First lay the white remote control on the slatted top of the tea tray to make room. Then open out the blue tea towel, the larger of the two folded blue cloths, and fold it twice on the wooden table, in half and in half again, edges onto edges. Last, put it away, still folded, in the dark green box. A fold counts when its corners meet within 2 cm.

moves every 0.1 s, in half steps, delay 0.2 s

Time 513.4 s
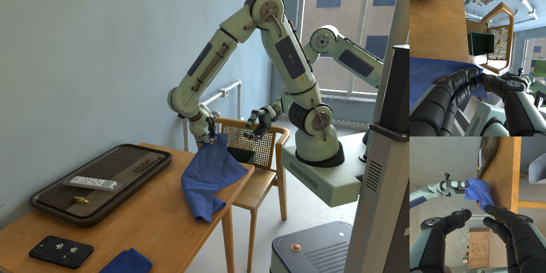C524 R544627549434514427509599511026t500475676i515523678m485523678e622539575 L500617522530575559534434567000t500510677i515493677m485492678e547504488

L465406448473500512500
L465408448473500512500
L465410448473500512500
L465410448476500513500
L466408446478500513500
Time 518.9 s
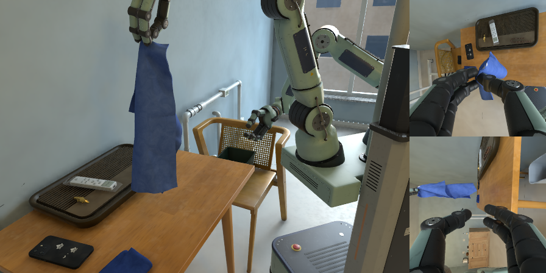C524 R544627549434514427509599511026t500475676i515523678m485523678e622539575 L461518451465593486540529587000t500509676i515492678m485492679e556500489

hold
hold
hold
hold
hold
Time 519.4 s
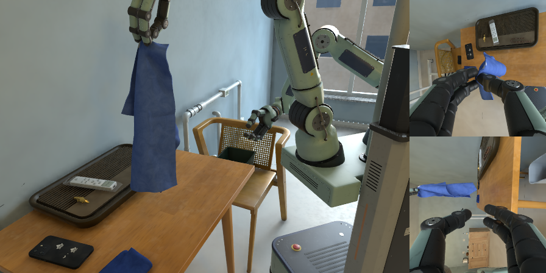C524 R544627549434514427509599511026t500475676i515523678m485523678e622539575 L461518451465593486540529587000t500509676i515492678m485492679e556500489

hold
hold
hold
hold
hold
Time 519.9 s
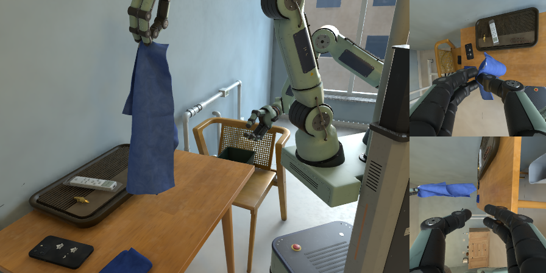C524 R544627549434514427509599511026t500475676i515523678m485523678e622539575 L461518451465593486540529587000t500509676i515492678m485492679e556500489

hold
hold
hold
hold
hold
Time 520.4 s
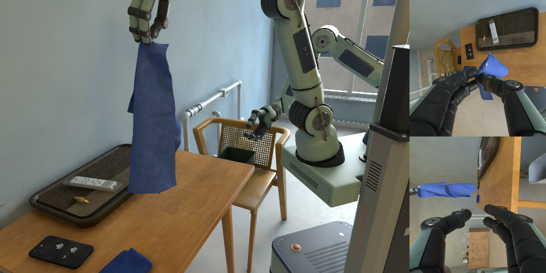C524 R544627549434514427509599511026t500475676i515523678m485523678e622539575 L461518451465593486540529587000t500509676i515492678m485492679e556500489

hold
hold
hold
hold
hold
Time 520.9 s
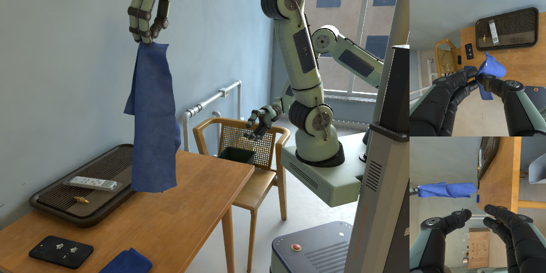C524 R544627549434514427509599511026t500475676i515523678m485523678e622539575 L461518451465593486540529587000t500509676i515492678m485492679e556500489

hold
L491500479498500500500
L480502458496500503500
L474506447
L474506447496500503500
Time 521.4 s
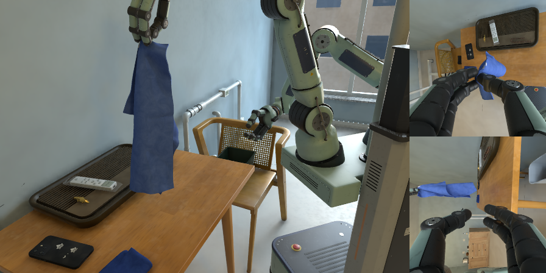C524 R544627549434514427509599511026t500475676i515523678m485523678e622539575 L461518449465593485540529587000t500509676i515492678m485492679e555501488

L474506445
L474508445496498503500
L477520449496498503500
L485534462496500501500
L501552494501500496500
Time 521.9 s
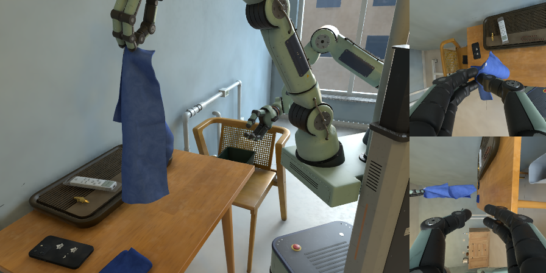C524 R544627549433514427509599511026t500475676i515523678m485523678e622539575 L454520435464592483539532586000t500509676i515492678m485492679e543507482

L513566524505500491500
L525570547509500489500
L530568556509502491500
L530566556507502491500
L532566556507500489500e542480525
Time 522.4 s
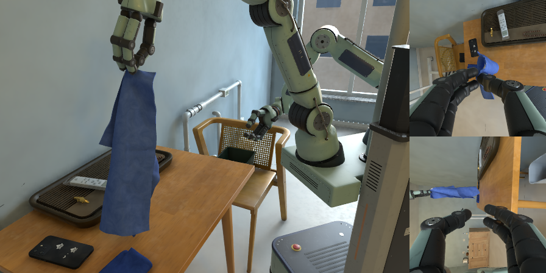C524 R544627549434514427509599511026t500475676i515523678m485523678e622539575 L455536437470594486541527587000t500509676i515492678m485492679e551502486

R500500500 L530566556509500489500e534486524
L530570556509500489500
L530570558509500489500
L530566558509500491500
L530566556509502491500
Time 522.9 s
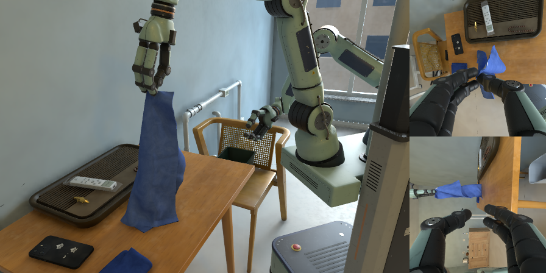C524 R544627549434514427509599511026t500475676i515523678m485523678e622539575 L463552450477597491543518588000t500509676i515492678m485492679e559499491

L530566556509502489500
L530568556509500489500
L530568556509500489500
L530568556509500491500
L530568554509500491500
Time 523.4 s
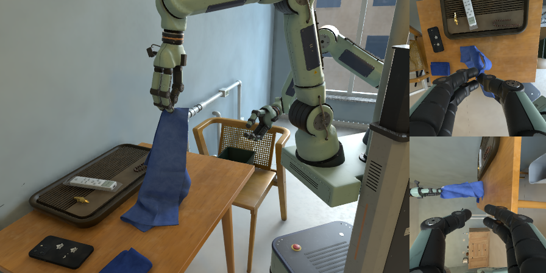C524 R544627549434514427509599511026t500475676i515523678m485523678e622539575 L471572467487599499545507589000t500509676i515492678m485492679e566497493

L530570554505500493500
L530568556501500494500
L530568558
L530568556499500496500e508498513
L530570554
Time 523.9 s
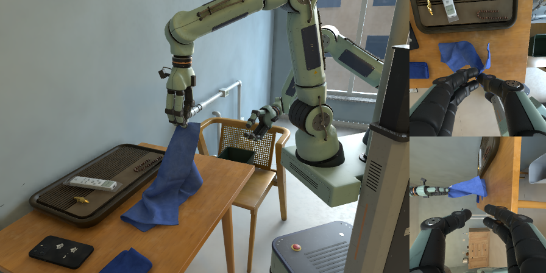C524 R544627549434514427509599511026t500475676i515523678m485523678e622539575 L478588480493600503545500589000t500509676i515492678m485492679e568496494

L530570554497500496500
L530568556
L532568556500502498500
L532568556500500498500
L530570556499500496500
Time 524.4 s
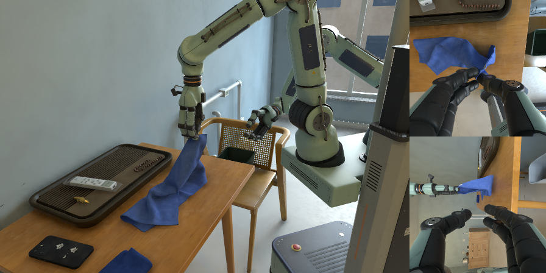C524 R544627549433514427509599511026t500475676i515523678m485523678e622539575 L487608496496600501545501589000t500509676i515492678m485492679e568496496

L530570556
L530570556499500496500
L530566554
L527562551498500498500
L524552545
